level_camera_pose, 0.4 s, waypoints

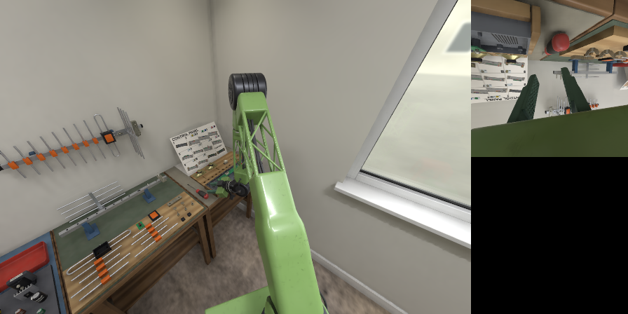R -157 695 684, -83 44 36, -27 24 -93, 42. Base. Camera 760, 0 56 83, 100 0 0
R461674421417544536473524407042 B500500500

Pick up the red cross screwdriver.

R459676417416523549453514413042
